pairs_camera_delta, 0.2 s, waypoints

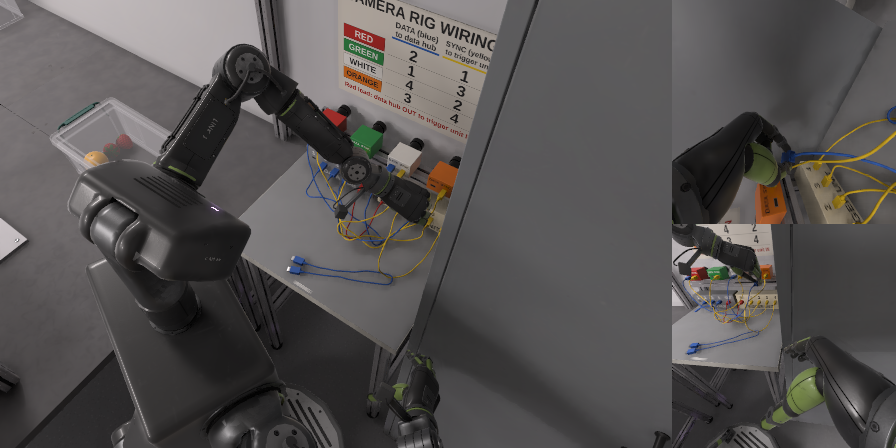R 112 301 952, -43 10 90, 71 -57 41, 96, tips 15 -12 123, 21 106 124, 4 106 125, -13 107 122, -28 104 102. L 198 -19 1133, 49 19 85, -68 -53 51, 3, tips 8 -33 123, 18 -57 124, 7 -46 62, -10 -44 55, -22 -42 50. Base. Camera 1085, -1 -58 -81

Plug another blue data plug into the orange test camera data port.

R: position x=+0 y=-1 z=+1 rotation rx=-0.1 ry=+0.1 rz=+0.0 | L: position x=+4 y=-28 z=+11 rotation rx=-1.0 ry=-3.4 rz=-6.8 grip=-3 thumb thumb_x=+9 thumb_y=-12 thumb_z=-3 index index_x=+0 index_y=+10 index_z=-4 middle middle_x=+0 middle_y=+0 middle_z=+1 ring ring_x=+0 ring_y=+0 ring_z=+0 little little_x=+0 little_y=+0 little_z=+0
